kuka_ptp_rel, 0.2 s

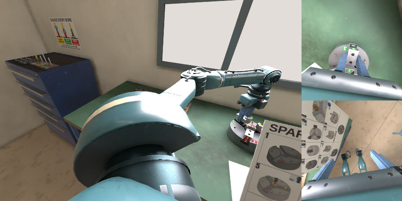R joints 107 18 -72 76 -79 116 -117, 475 -74 332, 0 0 -100, 0 -100 0, 110. L joints 84 49 -79 56 83 -93 102, 566 440 99, 0 0 -100, 99 11 0, 28. Torso joints 359. Base. Head 80 34. Camera 45 87 486, 15 82 -56, 98 -18 0

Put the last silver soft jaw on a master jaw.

L: PTP_REL {A1 -0.62, A2 -0.04, A3 0.04, A4 -0.08, A5 -0.10, A6 0.59, A7 -0.04}
L: GRIP(18.8)
